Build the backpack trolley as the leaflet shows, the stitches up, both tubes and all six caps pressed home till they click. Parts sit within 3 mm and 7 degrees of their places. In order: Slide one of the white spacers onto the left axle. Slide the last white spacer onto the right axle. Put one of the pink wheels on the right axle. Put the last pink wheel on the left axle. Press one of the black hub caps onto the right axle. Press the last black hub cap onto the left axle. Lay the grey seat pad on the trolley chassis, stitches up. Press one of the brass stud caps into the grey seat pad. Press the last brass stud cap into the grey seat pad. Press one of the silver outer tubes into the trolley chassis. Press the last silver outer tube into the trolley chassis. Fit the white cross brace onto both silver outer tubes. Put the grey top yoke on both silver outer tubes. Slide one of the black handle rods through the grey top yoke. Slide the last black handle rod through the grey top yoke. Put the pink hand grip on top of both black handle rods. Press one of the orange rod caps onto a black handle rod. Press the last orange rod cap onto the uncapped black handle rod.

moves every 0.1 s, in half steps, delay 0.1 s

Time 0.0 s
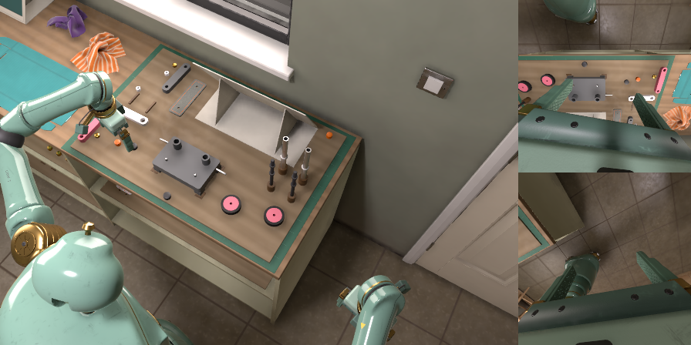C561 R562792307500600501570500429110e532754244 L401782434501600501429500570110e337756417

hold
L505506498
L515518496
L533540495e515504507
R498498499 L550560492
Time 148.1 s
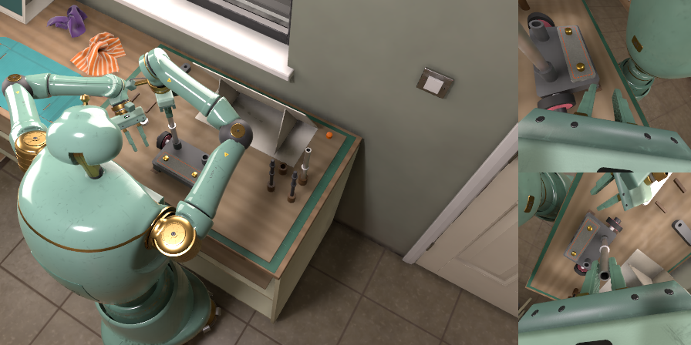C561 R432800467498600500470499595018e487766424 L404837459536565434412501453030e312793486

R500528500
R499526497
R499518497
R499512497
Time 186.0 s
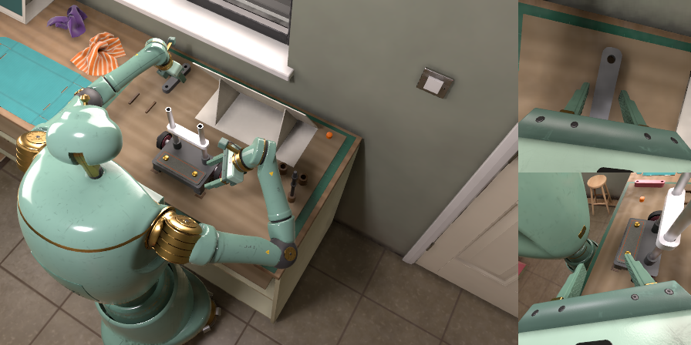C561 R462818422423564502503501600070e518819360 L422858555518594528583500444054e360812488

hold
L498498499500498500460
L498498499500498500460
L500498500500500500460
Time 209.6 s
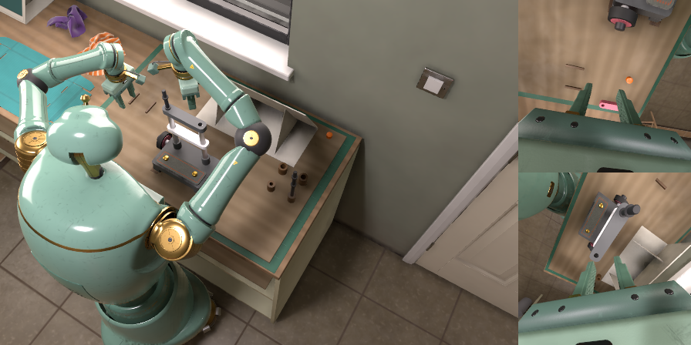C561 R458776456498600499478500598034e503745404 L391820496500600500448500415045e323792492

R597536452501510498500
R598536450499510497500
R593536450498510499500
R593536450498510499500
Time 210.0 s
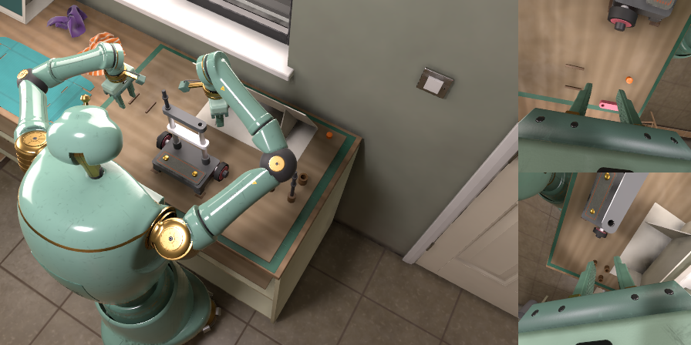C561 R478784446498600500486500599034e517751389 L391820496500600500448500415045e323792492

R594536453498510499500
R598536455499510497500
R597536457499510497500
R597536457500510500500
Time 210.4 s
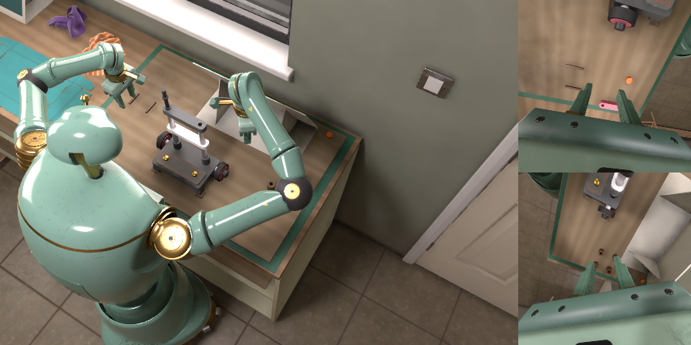C561 R496790438498600500492500600034e523756377 L391820496500600500448500415045e323792492

R595536456500510500500
R597534452499510497500
R595532451499508497500
R584528457501508498500
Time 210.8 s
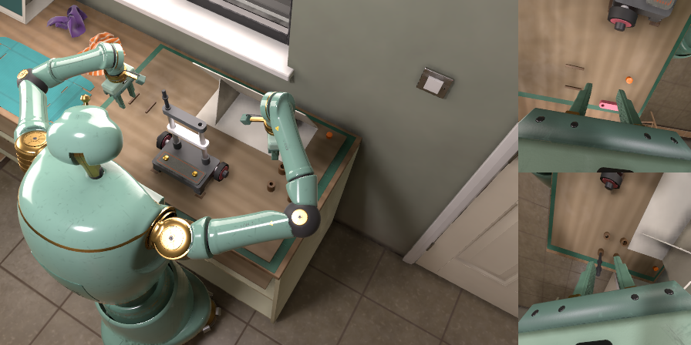C561 R516798428498600500499500600034e527761362 L391820496500600500448500415045e323792492

R570526464501508498500
R547520475
R529514485
R512506492499502497500
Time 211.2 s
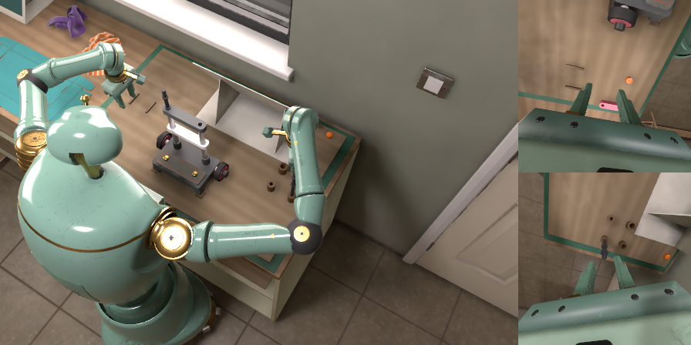C561 R530803422499600500503500600034e528765351 L391820496500600500448500415045e323791492

hold
hold
hold
R500498500
R500500500
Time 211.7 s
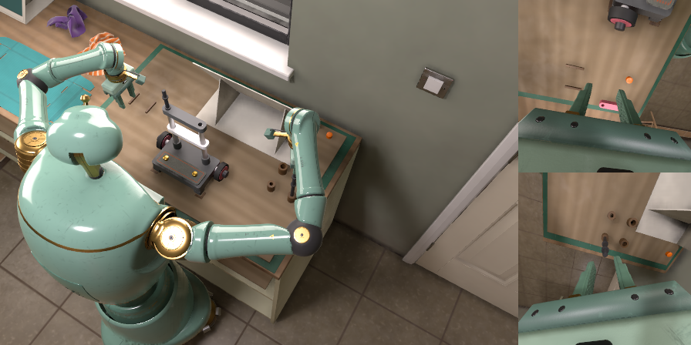C561 R530804421500600500504500600034e528765351 L391820496500600500448500415045e323791492

R499514502499500502500
R498528504
R498536504
R499536502502500501500
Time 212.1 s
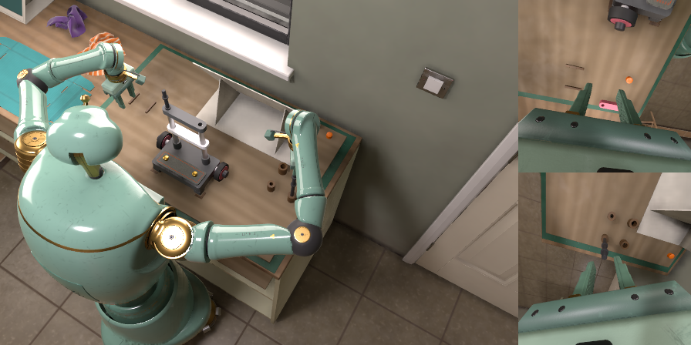C561 R530809422499600499504501600034e529767352 L391820496500600500448500415045e323791492

R497534501
R498532499
R500530500
R500528500
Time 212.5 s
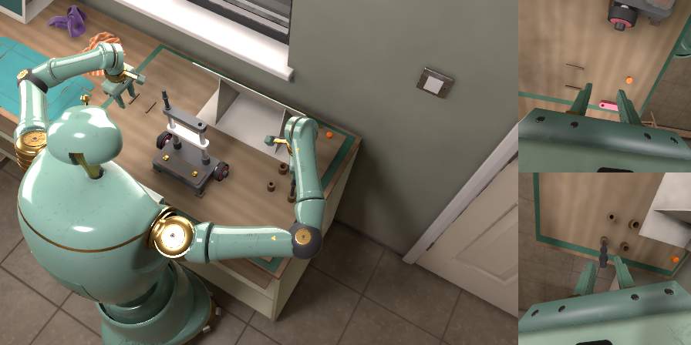C561 R530816422498600500504500600034e529771351 L391820496500600500448500415045e323791492

R498522499
R498514499
hold
hold
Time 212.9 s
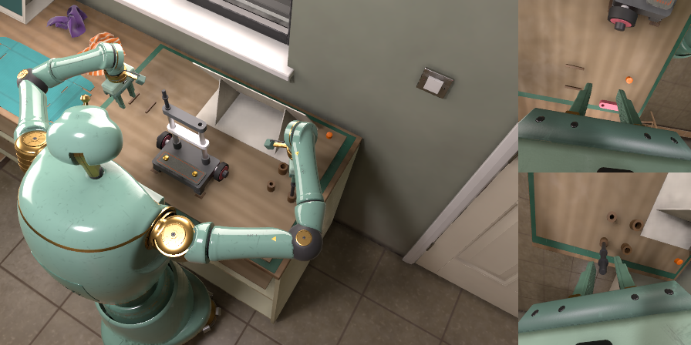C561 R530819422498600500504500600034e529772351 L391820496500600500448500415045e323791492

hold
R500498500500500500466
hold
hold
hold
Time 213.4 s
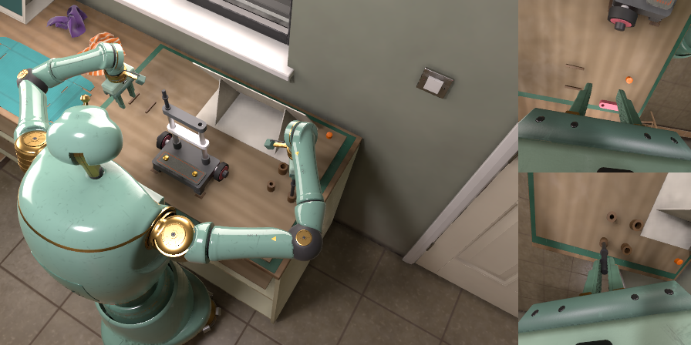C561 R530819422498600500504500600011e529772351 L391820496500600501448500415045e323791492

R500494500
R500484500
R500470500
R500458500
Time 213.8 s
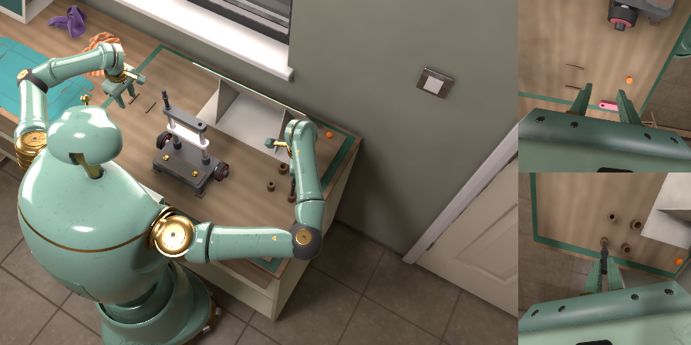C561 R530816422498600499504501600011e529771351 L391820496500600500448500415045e323791492

R500450500
R497450501
R497462501
R498480499
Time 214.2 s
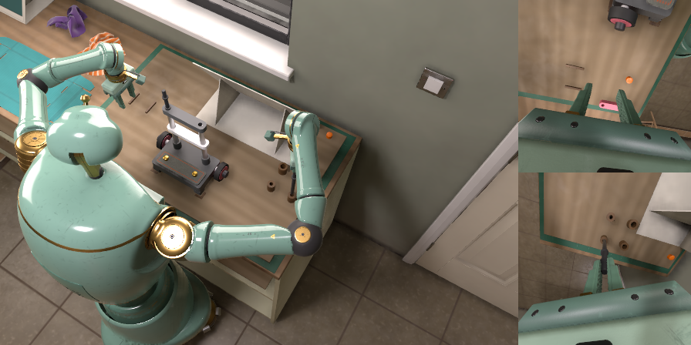C561 R530807423498600500504500600011e529767352 L391820496500600501448500415045e323791492

hold
hold
hold
R493480501
R485456504500498500500
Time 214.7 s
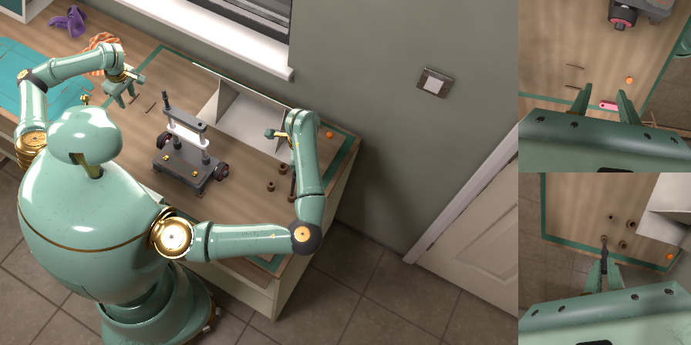C561 R530806423498600500504500600011e529766353 L391820496500600500448500415045e323791492

R475426511500496500500
R467408514500496500500
R464398516500496500500
R465396515500496500500
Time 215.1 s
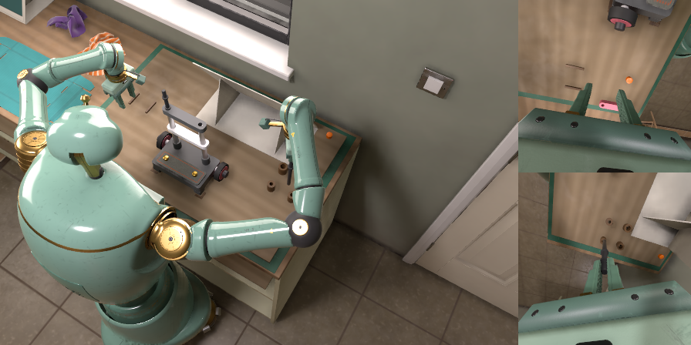C561 R524790425498600500502500600011e527757358 L391820496500600501448500415045e323791492

R463398514500494500500
R461402513
R458402514500496500500e460422524
R458404516500496500500
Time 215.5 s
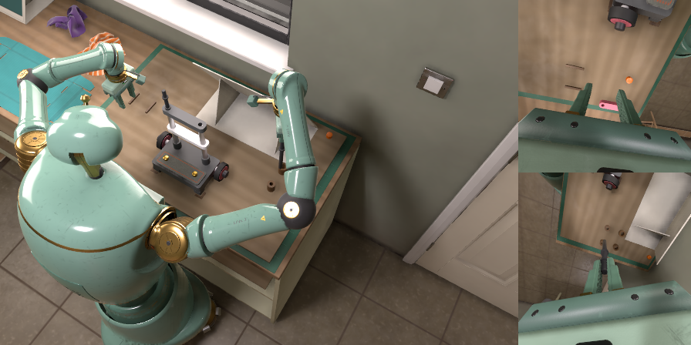C561 R517769428498600500498500600011e520742364 L391820496500600501448500415045e323791492

R454410518500494500500
R449424520
R438438524500496500500e452446528
R428450528500496500500e453456531
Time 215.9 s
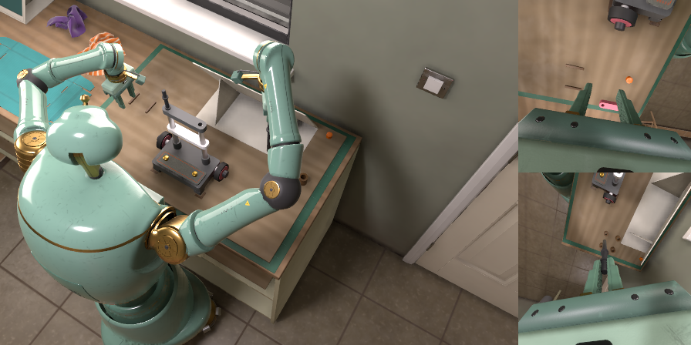C561 R507752432498600500495500600011e510728370 L391820496499600501448500415045e323791492

R414468533503494499500
R405484538502494501500
R403494539
R399498537499496502500
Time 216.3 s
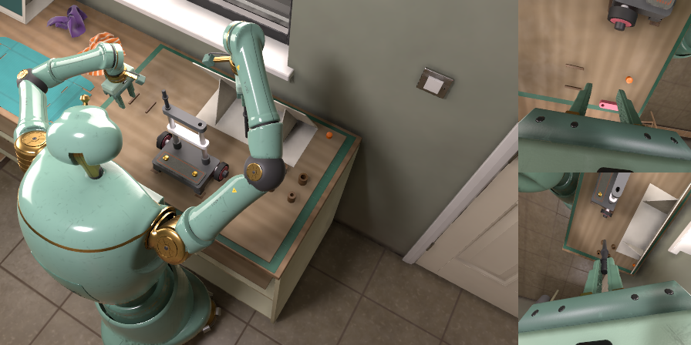C561 R488746439498600500491500600011e502724379 L391820496499600500448500415045e323791492

R397498536500496500500e461492552
R399498537502494501500e454488552
R402498536e454494552
R410502533502496501500
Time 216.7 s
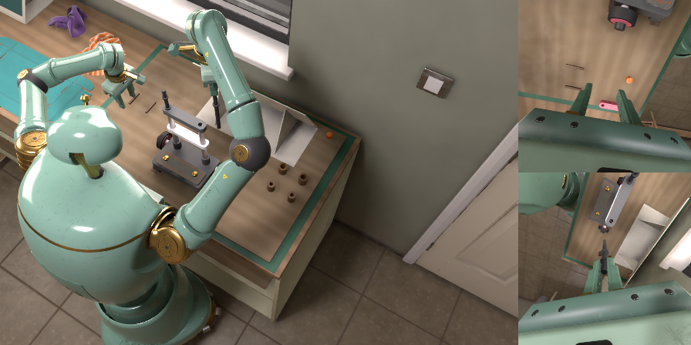C561 R467745447499600500488500599011e493722390 L391820496500600501448500415045e323791492

R436510524
R465514515
R486516507
R497514501
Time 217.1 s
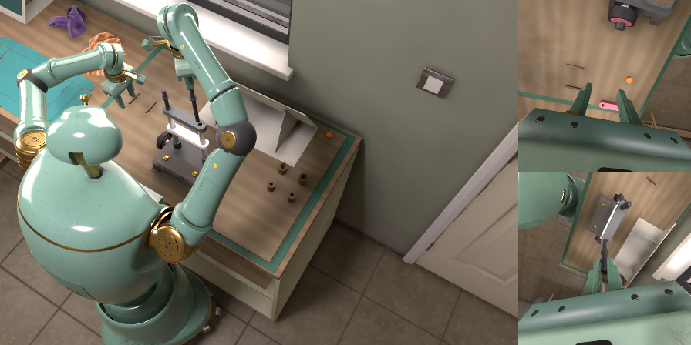C561 R456748452499600500487500599011e489724396 L391820496500600500448500415045e323791492

hold
hold
hold
R508504502497498501500
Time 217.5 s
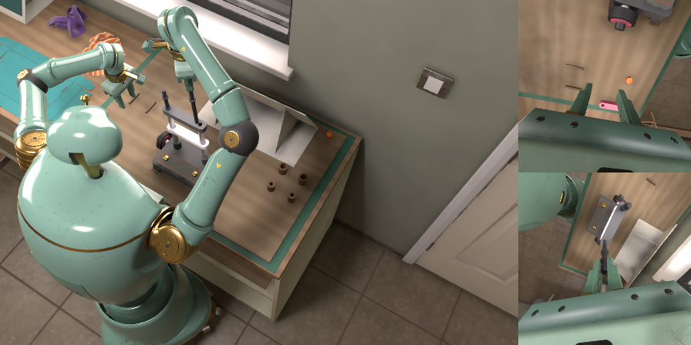C561 R456749452498600500487499599011e490724396 L391820496500600500448500415045e323791492

R515512505497498503500
R513518506 L500500500
R507518503
R501518498
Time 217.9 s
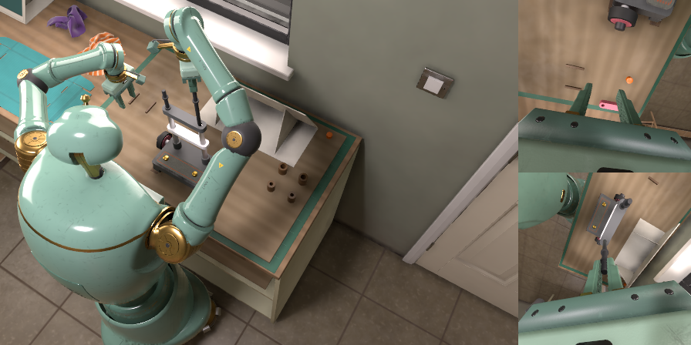C561 R458752453497600499486501599011e492727397 L391820496500600500448500415045e323792492

R499516497
R501512498
R501508498
hold
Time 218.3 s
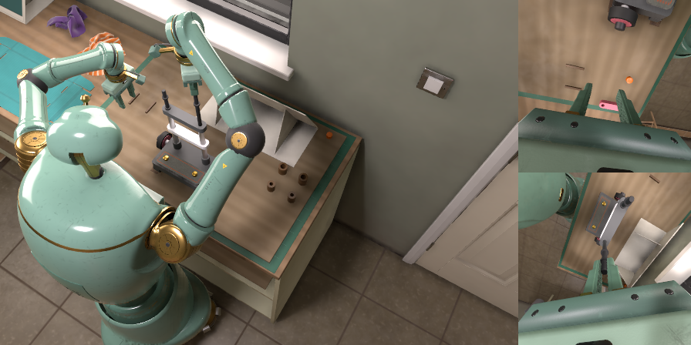C561 R458755453497600499486501599011e494729397 L391820496500600500448500415045e323792492

hold
hold
R500510500
R500524500
R498540499
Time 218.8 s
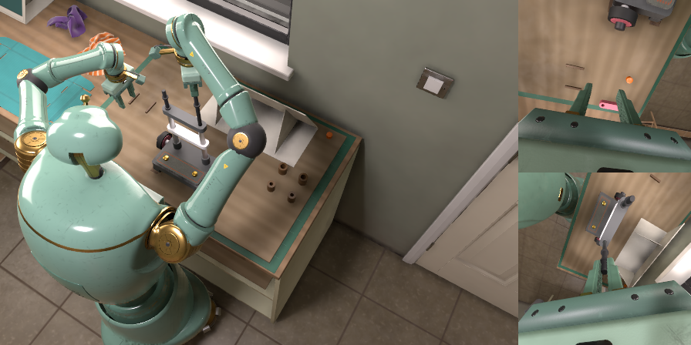C561 R458758453497600499486501599011e496730398 L391820496500600501448500415045e323792492

R498550499
R500556500
R499556502499500502500
R500554500
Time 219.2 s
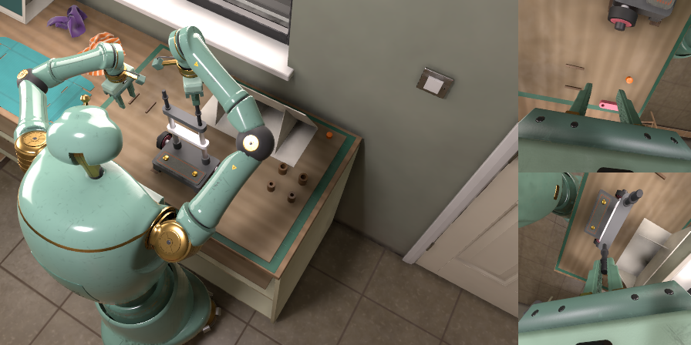C561 R458768453497600499486501599011e500736400 L391820496500600500448500415045e323792492

R499552497500500500500
R499544497
R499532497
R499518497
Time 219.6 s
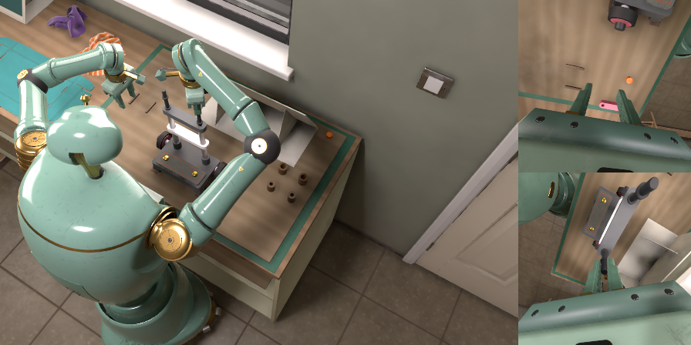C561 R458778453497600498486501599011e504744402 L391820496500600500448500415045e323792492

R499510497
hold
hold
hold
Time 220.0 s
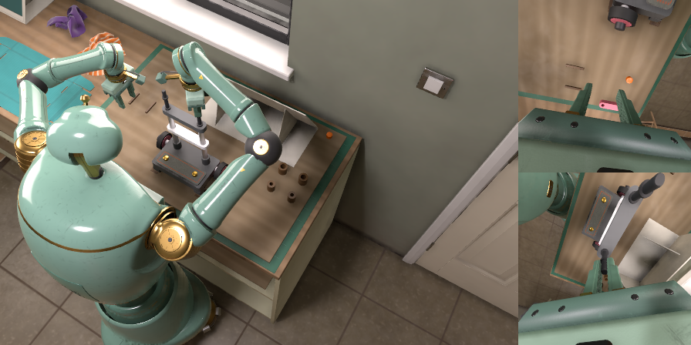C561 R458779453497600499486501599011e505745402 L391820496500600501448500415045e323792492

R500502500500500500515
R501502498500500500513
hold
hold
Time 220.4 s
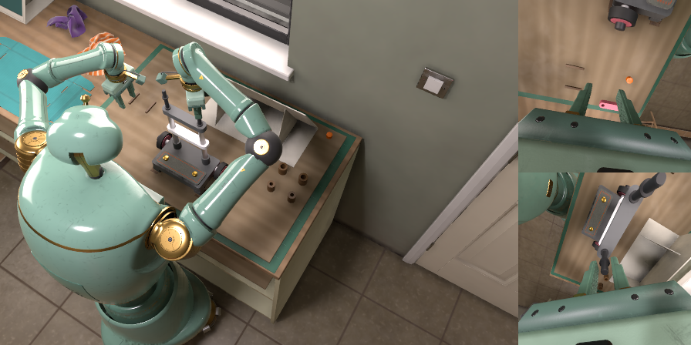C561 R458780453497600499486501599024e505745402 L391820496500600500448500415045e323792492

R498496499 L498500499499500502504
R498486499 L489504499494500504500
R500472500 L478510499488498508500
R503452497 L462518496483490512500
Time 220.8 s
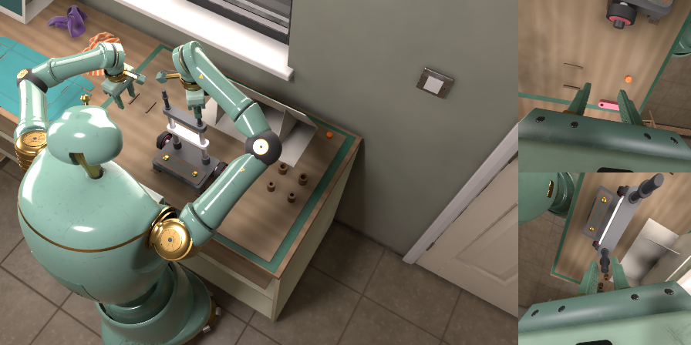C561 R458777453497600499486501599024e504743401 L389821496497600496448495415049e322791491

R507444494 L453524496482478516500e471482491
R523464484 L448528498489456515500
R543494474 L449530501499436513500
R565522464 L452532500506426511500
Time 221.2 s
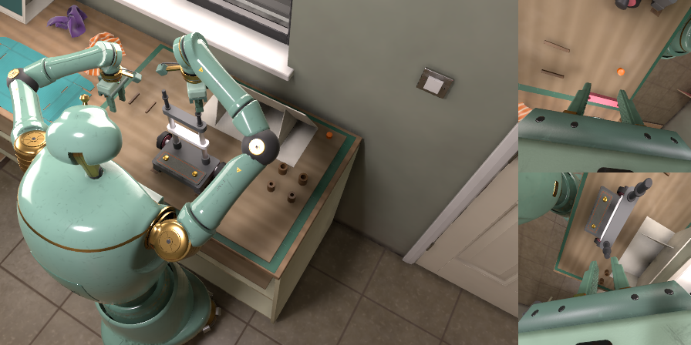C561 R463770450497600499486501599024e505739396 L379827496490598486476484404049e314789488

R576538460 L453530501508422512500
R570544462 L453530501508422512500
R557540467 L453532501506422511500
R539528478498500499500 L452532504508422510500
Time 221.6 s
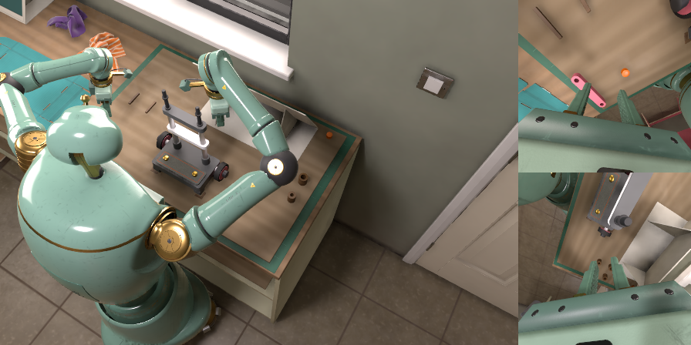C561 R477779443497600499486500599024e515745385 L369834496490598485533489406049e305788483

R524516487e516518485 L452532504508422510500
R510506493 L452532504508426512500
L451530502502432514500
L448528498494450517500
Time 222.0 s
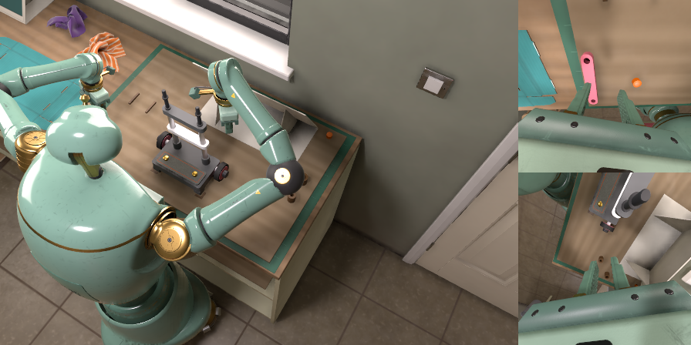C561 R480781441497600498486501599024e518748383 L358841497489598483577498436049e297786477

L449526496485470517500
L460520495483488514500
L475514497486498511500
R501500498 L487506499
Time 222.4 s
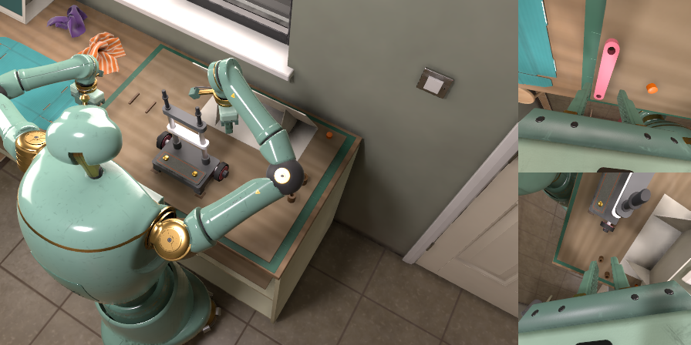C561 R480781441497600498486501599024e518748384 L350845496483595472585500448049e296786476

L496502498497500501500
hold
hold
L500512496
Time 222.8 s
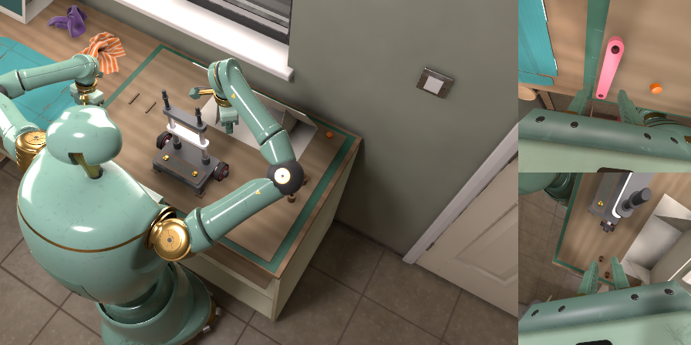C561 R480781441497600498486501599024e518748383 L349846496482594470585500448049e296787477

L499526493
L497536492499502502500
L498536495
L500534496500500500500
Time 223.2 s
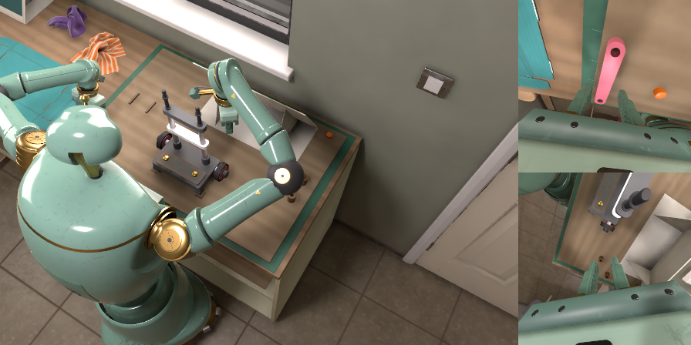C561 R480781441497600498486501599024e518748383 L349853495481593470585500447049e297789477

L499528497
L500522500
L500514500
L500508500
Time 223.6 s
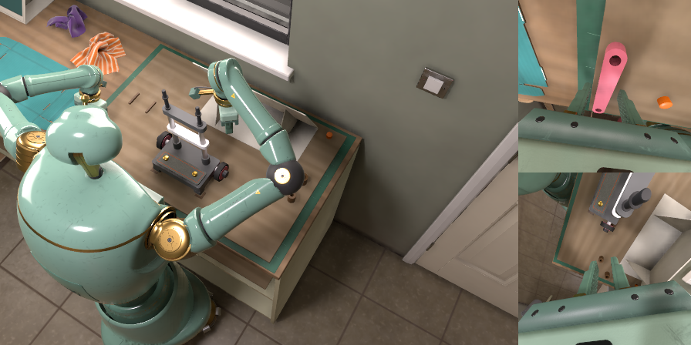C561 R480781441497600498486501599024e518748383 L349858495481593470585500447049e297791477

hold
hold
L500498500500500500460
L500498500500500500460
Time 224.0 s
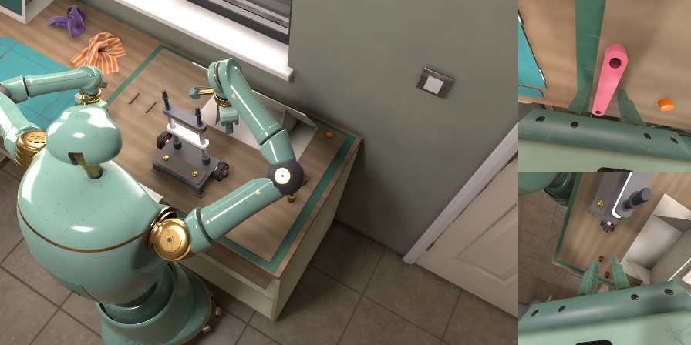C561 R480781441497600498486501599024e518748383 L349858495481594470585500447034e297791477

L501498498500500500466
hold
hold
L500490500
L499478502
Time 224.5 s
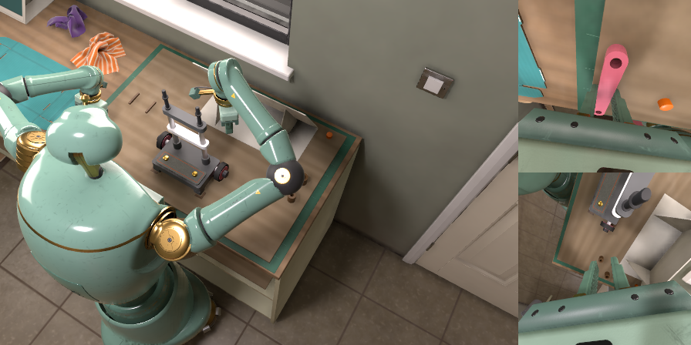C561 R480781441497600498486501599024e518748383 L349858495481593470585500447025e297790477

L500464500
L499456497
L499460497
L498472499
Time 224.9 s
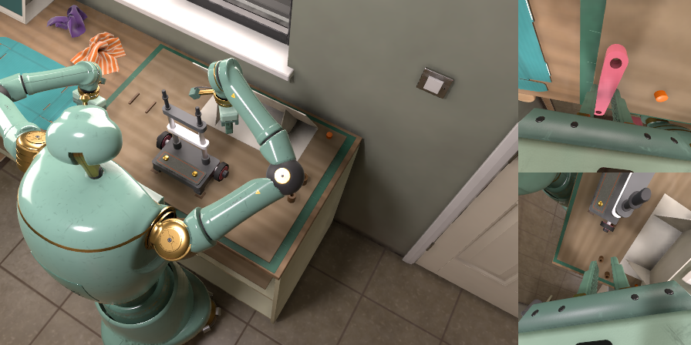C561 R480781441497600498486501599024e518748383 L349851495481594470585500447025e296788476

L501486498
hold
hold
hold
